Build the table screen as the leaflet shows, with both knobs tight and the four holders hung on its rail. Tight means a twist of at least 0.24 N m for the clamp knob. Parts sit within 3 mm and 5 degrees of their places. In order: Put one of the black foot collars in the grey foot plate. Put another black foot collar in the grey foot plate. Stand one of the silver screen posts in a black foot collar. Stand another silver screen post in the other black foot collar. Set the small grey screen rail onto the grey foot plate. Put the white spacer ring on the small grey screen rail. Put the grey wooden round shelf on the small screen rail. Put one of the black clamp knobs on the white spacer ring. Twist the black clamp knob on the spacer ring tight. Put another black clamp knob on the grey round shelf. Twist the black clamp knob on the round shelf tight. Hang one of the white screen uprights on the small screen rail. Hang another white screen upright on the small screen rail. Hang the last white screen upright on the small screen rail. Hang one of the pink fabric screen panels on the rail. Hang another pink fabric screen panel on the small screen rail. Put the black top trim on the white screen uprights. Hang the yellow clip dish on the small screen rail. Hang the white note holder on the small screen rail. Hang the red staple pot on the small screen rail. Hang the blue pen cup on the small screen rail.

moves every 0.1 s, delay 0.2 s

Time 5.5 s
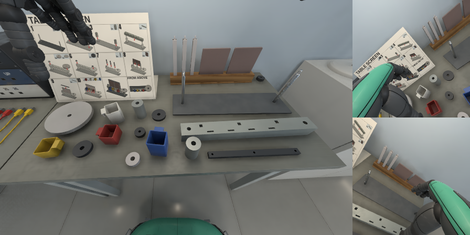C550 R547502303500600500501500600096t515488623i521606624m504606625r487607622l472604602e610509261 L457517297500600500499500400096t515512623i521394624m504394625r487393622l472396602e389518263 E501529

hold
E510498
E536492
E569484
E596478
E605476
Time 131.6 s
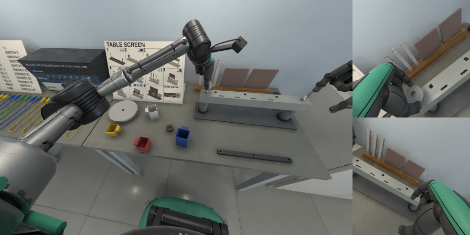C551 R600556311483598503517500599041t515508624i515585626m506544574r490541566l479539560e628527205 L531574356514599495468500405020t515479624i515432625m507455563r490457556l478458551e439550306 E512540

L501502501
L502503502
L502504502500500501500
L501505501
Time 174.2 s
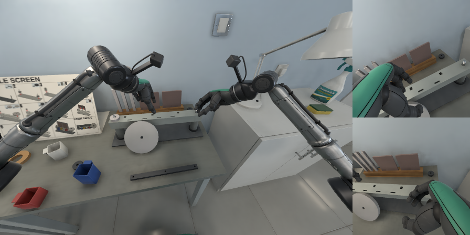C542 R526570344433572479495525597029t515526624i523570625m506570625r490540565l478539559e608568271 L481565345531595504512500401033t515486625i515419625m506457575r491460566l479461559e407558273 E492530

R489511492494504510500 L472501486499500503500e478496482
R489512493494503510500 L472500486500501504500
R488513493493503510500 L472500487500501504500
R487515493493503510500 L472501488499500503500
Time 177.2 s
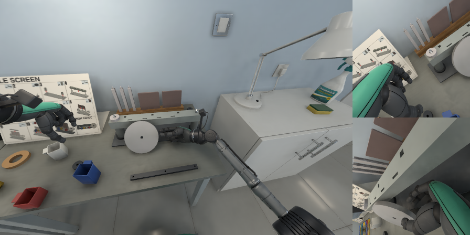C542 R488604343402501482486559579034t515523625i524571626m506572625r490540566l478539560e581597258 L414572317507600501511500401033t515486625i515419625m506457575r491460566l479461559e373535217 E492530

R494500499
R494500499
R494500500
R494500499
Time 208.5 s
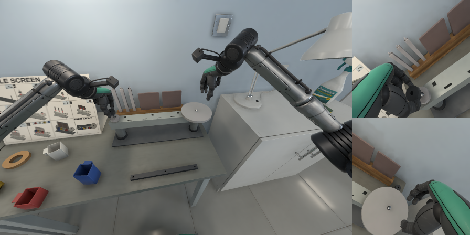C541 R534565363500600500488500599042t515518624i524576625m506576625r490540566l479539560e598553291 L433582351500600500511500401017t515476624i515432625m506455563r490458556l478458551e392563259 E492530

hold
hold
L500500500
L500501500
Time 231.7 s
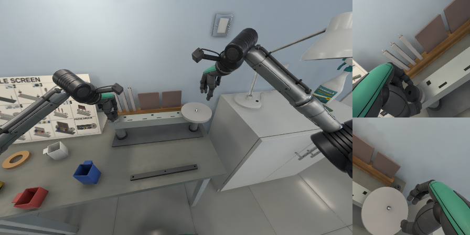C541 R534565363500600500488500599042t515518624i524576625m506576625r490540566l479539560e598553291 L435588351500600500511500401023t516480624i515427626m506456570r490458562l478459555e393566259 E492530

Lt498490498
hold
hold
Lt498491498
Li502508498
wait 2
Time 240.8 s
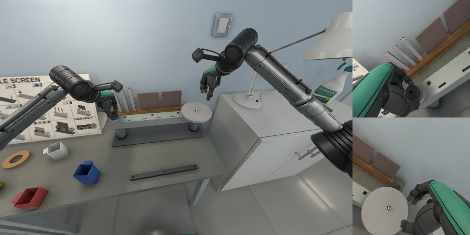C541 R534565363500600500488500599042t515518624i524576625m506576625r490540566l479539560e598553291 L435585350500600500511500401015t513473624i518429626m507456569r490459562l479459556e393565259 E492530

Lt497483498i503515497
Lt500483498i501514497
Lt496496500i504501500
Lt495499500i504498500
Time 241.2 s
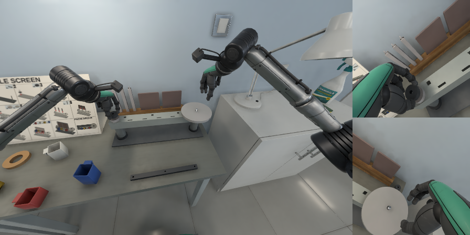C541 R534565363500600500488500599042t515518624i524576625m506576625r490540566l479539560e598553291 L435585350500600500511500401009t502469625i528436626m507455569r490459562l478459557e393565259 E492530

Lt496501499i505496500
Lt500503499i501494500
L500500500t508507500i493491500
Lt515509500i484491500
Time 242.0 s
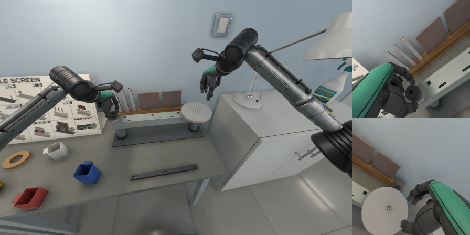C541 R534565363500600500488500599042t515518624i524576625m506576625r490540566l479539560e598553291 L435585350500600500511500401021t510477624i519425626m507455569r490459562l478459557e393565259 E492530

Lt501486498i502514498
Lt497489498i502513498
Lt496490498i503513498
Lt495489497i504513497
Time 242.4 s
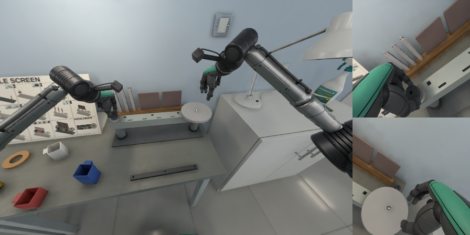C542 R534561362500600500488500599042t515518624i524576625m506576625r490540566l479539560e598549290 L435581350500600500511500401015t517472624i514429625m507456569r490459562l478459557e393561258 E492530

Lt494488497i505514497
Lt494487498i506515497
Lt494485498i505515497
Lt495484498i504515497
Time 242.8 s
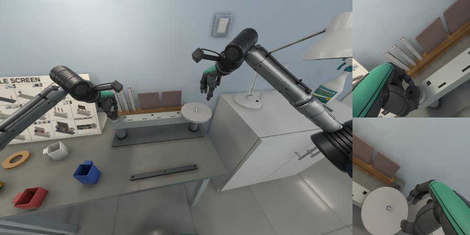C541 R534565363500600500488500599042t515518624i524576625m506576625r490540566l479539560e598553291 L435585350500600500511500401014t512472624i519429626m507455569r490459562l478459557e393565259 E492530

Lt498484498i502515497
Lt500484498
Lt495498499i504500500
Lt494501499i505496500
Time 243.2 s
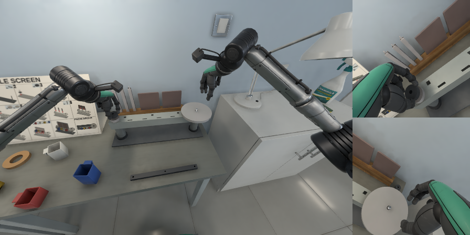C541 R534565363499600500488500599042t515518624i524576625m506576625r490540566l479539560e598553291 L435585350500600500511500401008t503469625i528435626m507455569r490459562l478459557e393565259 E492530

Lt496502499i504494500
Lt503506500i497492500
Lt513509500i488491500
Lt519508500i482492500
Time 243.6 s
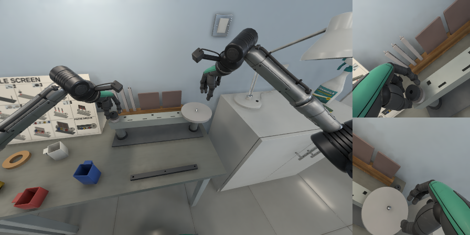C541 R534565363500600500488500599042t515518624i524576625m506576625r490540566l479539560e598553291 L435585350500600500511500401007t496468624i533436625m507455569r490459562l478459557e393565259 E492530

Lt516504500i485497500
Lt509497499i493504499
Lt503490498i499511499
Lt501486497i502515498
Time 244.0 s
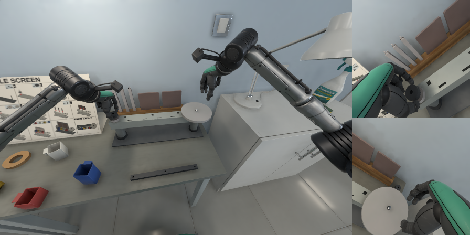C541 R534565363500600500488500599042t515518624i524576625m506576625r490540566l479539560e598553291 L435585350500600500511500401021t514477624i516425626m507455569r490459562l478459557e393565259 E492530

Lt498489498
Lt497490498
Lt495490498i503514497
Lt494489498i505514497
Lt493488498i506515497
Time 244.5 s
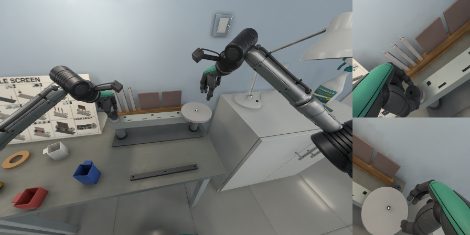C542 R534561362500600500488500599042t515518624i524576625m506576625r490540566l479539560e598549290 L435581350500600500511500401015t516472624i515428626m507455569r490459562l478459557e393561258 E492530

Lt494486498i506515497
Lt494485498i504515497
Lt496484498i502514497
Lt498484498i500513497
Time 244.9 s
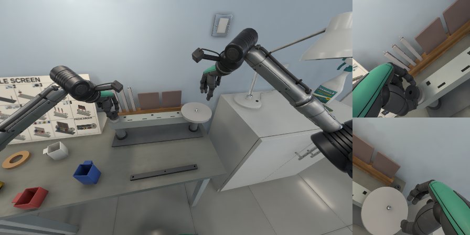C541 R534565363499600500488500599042t515518624i524576625m506576625r490540566l479539560e598553291 L435585350500600500511500401012t508471625i524432626m507455569r490459562l478459557e393565259 E492530

Lt494496499i504500500
Lt494499499i506497500
Lt495501499i505495500
Lt501504500i500493500
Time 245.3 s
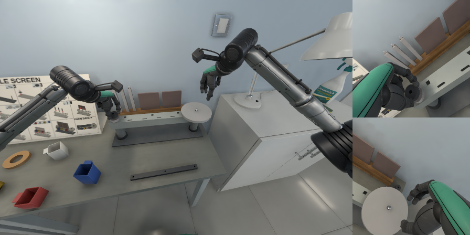C541 R534565363499600500488500599042t515518624i524576625m506576625r490540566l479539560e598553291 L435585350500600500511500401006t501468625i529439625m507455569r490459562l478459557e393565259 E492530

Lt509508500i491491500
Lt517509500i483491500
Lt518507499i483495500
Lt512501499i490501500
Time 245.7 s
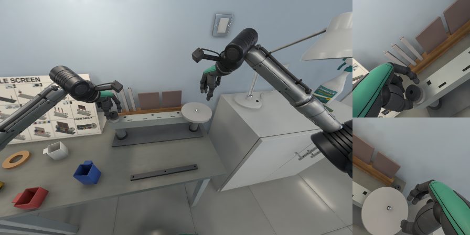C542 R534561362500600500488500599042t515518624i524576625m506576625r490540566l479539560e598549290 L435581350500600500511500401013t499471625i531430625m507455569r490459562l478459557e393561258 E492530

Lt505493499i497508500
Lt501487498i501514498
Lt498487498i502515498
Lt497490498i502514497
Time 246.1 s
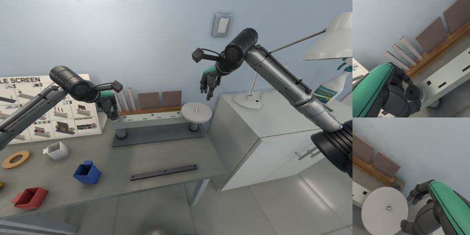C542 R534561362500600500488500599042t515518624i524576625m506576625r490540566l479539560e598549290 L435581350500600500511500401019t517475624i515426626m507455569r490459562l478459557e393561258 E492530

Lt496490498i503514497
Lt495489498i504514497
Lt494488498i505514497
Lt494487498i506515497
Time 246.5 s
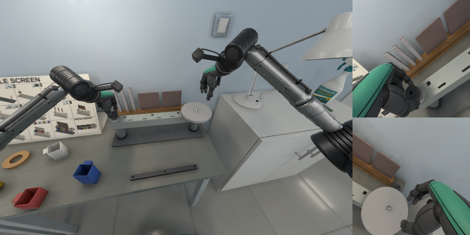C542 R534561362500600500488500599042t515518624i524576625m506576625r490540566l479539560e598549290 L435581350500600500511500401014t515472624i516429626m507455569r490459562l478459557e393561258 E492530

Lt494485498i505515497
Lt495484498i504515497
Lt497484498i501514497
Lt493496499i504501500
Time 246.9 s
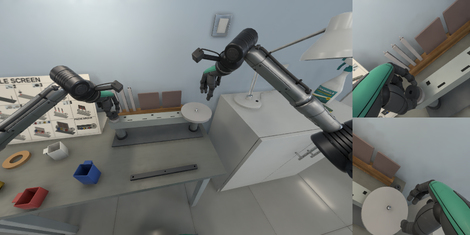C541 R534565363499600500488500599042t515518624i524576625m506576625r490540566l479539560e598553291 L435585350500600500511500401011t507470625i525434626m507455569r490459562l478459557e393565259 E492530

Lt494498499i504498500
Lt494500499i505495500
Lt498502499i502495500
Lt506507500i495492500
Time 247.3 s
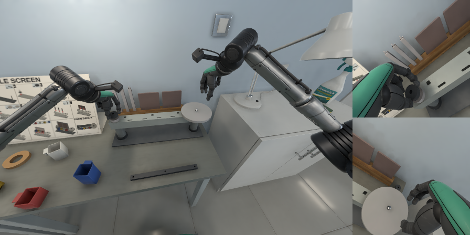C541 R534565363500600500488500599042t515518624i524576625m506576625r490540566l479539560e598553291 L435585350500600500511500401007t497468625i532437625m507455569r490459562l478459557e393565259 E492530

Lt515509500i486491500
Lt519508500i482493500
Lt515503499i487498500
L500500500t507496499i494505500
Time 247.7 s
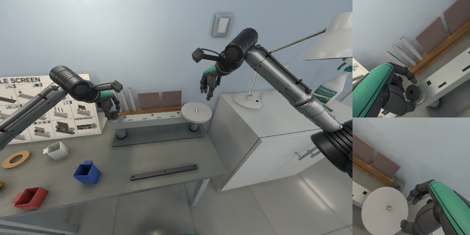C541 R534565363500600500488500599042t515518624i524576625m506576625r490540566l479539560e598553291 L435585350500600500511500401016t503473625i527428625m507455569r490459562l478459557e393565259 E492530

Lt502489498i500512499
Lt500486498i501515498
Lt497489498i502514497
hold
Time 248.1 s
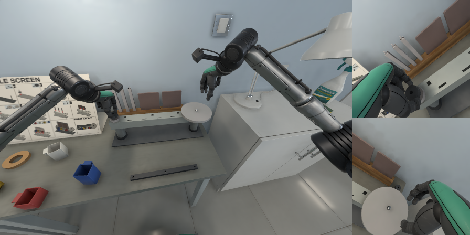C542 R534561362500600500488500599042t515518624i524576625m506576625r490540566l479539560e598549290 L435581350500600500511500401015t517472624i514428626m507456569r490459562l478459557e393561258 E492530

Lt495489498i504514497
Lt494489498i505514497
Lt493487498i506514497
Lt494486498i506515497
Lt495485498i505515497
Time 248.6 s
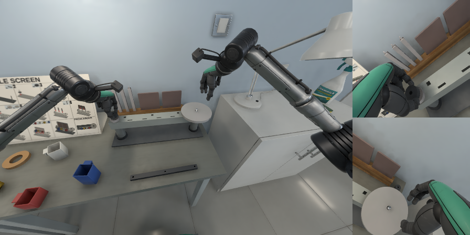C541 R534565363499600500488500599042t515518624i524576625m506576625r490540566l479539560e598553291 L435585350500600500511500401014t513472624i518429626m507455569r490459562l478459557e393565259 E492530

Lt497484498i503514497
Lt498484498i500513497
Lt494497499i504499500
Lt493500499i505496501
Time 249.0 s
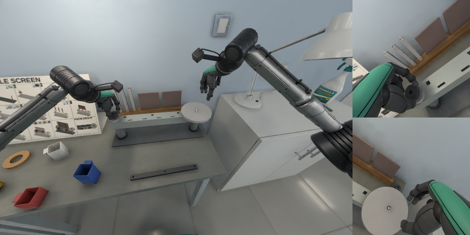C541 R534565363499600500488500599042t515518624i524576625m506576625r490540566l479539560e598553291 L435585350500600500511500401008t503469625i528437625m507455569r490459562l478459557e393565259 E492530

Lt495501499i504494500
Lt502505500i498493500
Lt511508500i489491500
Lt518509500i483492500
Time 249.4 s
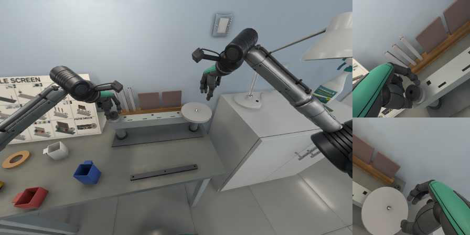C541 R534565363500600500488500599042t515518624i524576625m506576625r490540566l479539560e598553291 L435585350500600500511500401008t496468624i533436626m507455569r490459562l478459557e393565259 E492530

Lt517506499i484495500
Lt511499499i492502500
Lt504491498i498509499
Lt501486498i501514498
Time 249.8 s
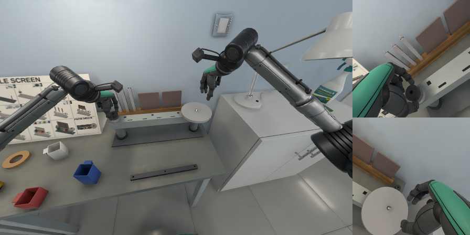C541 R534565363500600500488500599042t515518624i524576625m506576625r490540566l479539560e598553291 L435585350500600500511500401020t510476625i519426625m507455569r490459562l478459557e393565259 E492530

Lt497488498i502514498
hold
Lt496490498i504514497
Lt495489498i505514497
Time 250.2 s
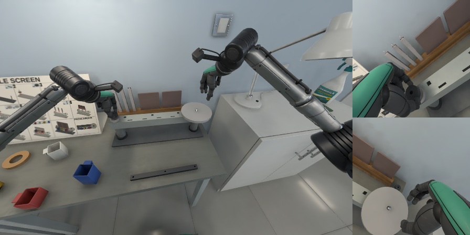C542 R534561362500600500488500599042t515518624i524576625m506576625r490540566l479539560e598549290 L435581350500600500511500401015t516472624i514428626m507456569r490459562l478459557e393561258 E492530

Lt494488498i506515497
Lt494486498i505515497
Lt495485498i504516497
Lt497484498i503516497
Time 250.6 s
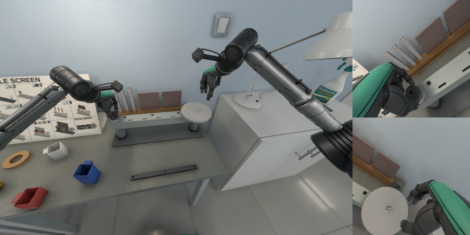C541 R534565363500600500488500599042t515518624i524576625m506576625r490540566l479539560e598553291 L435585350500600500511500401014t511472624i520429626m507455569r490459562l478459557e393565259 E492530

Lt499484498i501515497
Lt496496499i504503499
Lt496499500i505499500
Lt496501500i505497500
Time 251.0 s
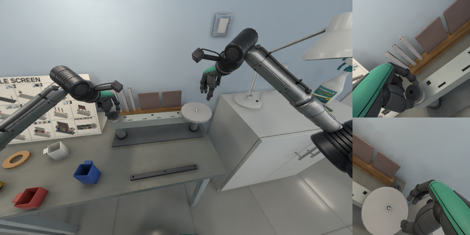C541 R534565363500600500488500599042t515518624i524576625m506576625r490540566l479539560e598553291 L435585350500600500511500401007t500468625i529436626m507455569r490459562l478459557e393565259 E492530

Lt500503500i501495500
Lt508507500i493492500
Lt516509500i484491500
Lt519508500i482494500
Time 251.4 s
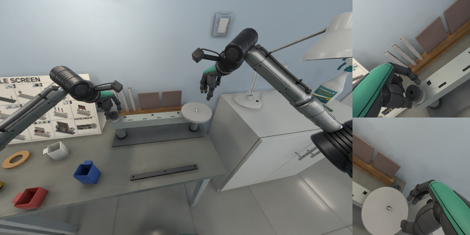C542 R534561362500600500488500599042t515518624i524576625m506576625r490540566l479539560e598549290 L435581350500600500511500401009t496469624i534434626m507455569r490459562l478459557e393561258 E492530

Lt513502499i488499499
Lt506494498i495507499
Lt501487498i500513499
Lt501486498i502514498
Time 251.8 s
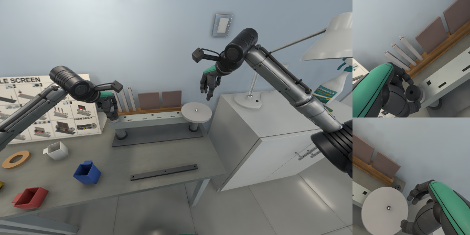C541 R534565363500600500488500599042t515518624i524576625m506576625r490540566l479539560e598553291 L435585350500600500511500401022t515477625i515425626m507455569r490459562l478459557e393565259 E492530

Lt497489498
Li503513497
Lt495489497i504513497
Lt495488498i506514497
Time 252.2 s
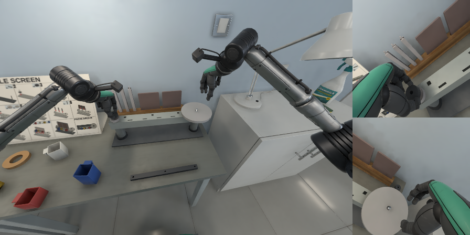C541 R534565363500600500488500599042t515518624i524576625m506576625r490540566l479539560e598553291 L435585350500600500511500401015t516472624i514429626m507456569r490459562l478459557e393565259 E492530

Lt494486498i506514497
Lt495485498i506515497
Lt496484498i504515497
Lt499483498i502515497
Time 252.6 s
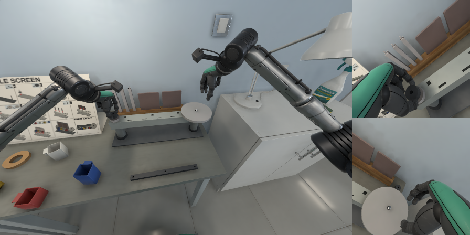C541 R534565363500600500488500599042t515518624i524576625m506576625r490540566l479539560e598553291 L435585350500600500511500401014t510472624i520430626m507455569r490459562l478459557e393565259 E492530

Li499514497
Lt496497500i504500500
Lt495500500i505497500
Lt497502500i503495500
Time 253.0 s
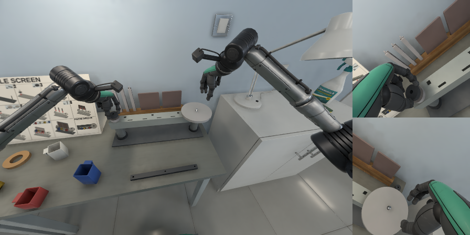C541 R534565363500600500488500599042t515518624i524576625m506576625r490540566l479539560e598553291 L435585350500600500511500401006t499468625i530437626m507455569r490459562l478459557e393565259 E492530

Lt505505500i497492500
Lt514508500i488491500
Lt519508500i482492500
Lt516504499i485497500
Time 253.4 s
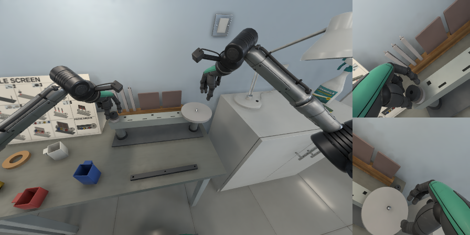C542 R534561362500600500488500599042t515518624i524576625m506576625r490540566l479539560e598549290 L435581350500600500511500401011t496470625i533432626m507455569r490459562l478459557e393561258 E492530

Lt509498499i493504499
Lt503490498i499511499
Lt501486498i501514498
Lt498488498i502513498
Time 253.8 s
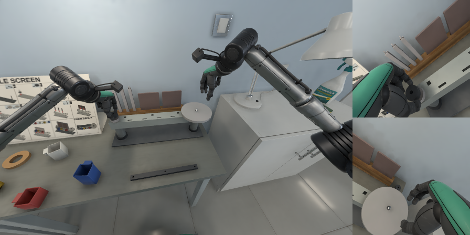C541 R534565363500600500488500599042t515518624i524576625m506576625r490540566l479539560e598553291 L435585350500600500511500401020t516476624i514426625m507455569r490459562l478459557e393565259 E492530

Lt497489498
Lt496489497i504513497
Lt495488497i505514497
Lt494486497i506514497
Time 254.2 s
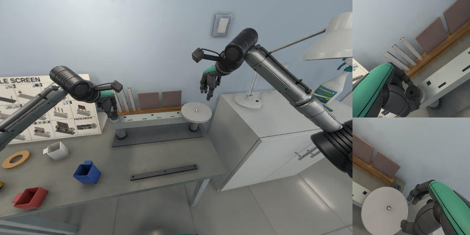C541 R534565363500600500488500599042t515518624i524576625m506576625r490540566l479539560e598553291 L435585350500600500511500401015t516473624i515429626m507456569r490459562l478459557e393565259 E492530

Lt494485498i506515497
L500500500t495484498i504515497
Lt498483498i503515497
Lt500483498
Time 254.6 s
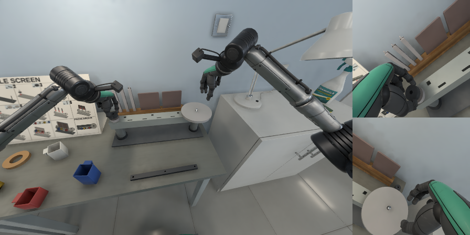C541 R534565363500600500488500599042t515518624i524576625m506576625r490540566l479539560e598553291 L435585350500600500511500401014t509472624i522431626m507455569r490459562l478459557e393565259 E492530

Lt496496500i504501500
Lt496500500i505496500
Lt496501499
Lt501504499i500493500
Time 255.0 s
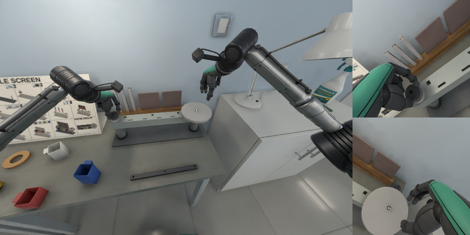C541 R534565363500600500488500599042t515518624i524576625m506576625r490540566l479539560e598553291 L435585350500600500511500401005t499467625i530439625m507455569r490459562l478459557e393565259 E492530

Lt509507500i491491500
Lt517509500i483491500
Lt518507500i483494500
Lt512500499i490501500
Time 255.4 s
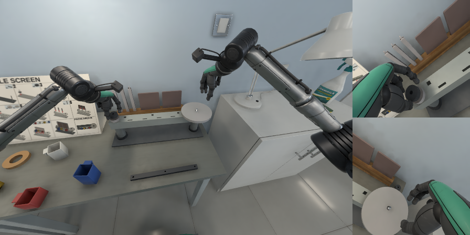C542 R534561362500600500488500599042t515518624i524576625m506576625r490540566l479539560e598549290 L435581350500600500511500401014t499472624i531430625m507455569r490459562l478459557e393561258 E492530

Lt505492498i497508499
Lt502487498i501514498
Lt498488498i502514498
Lt497490498
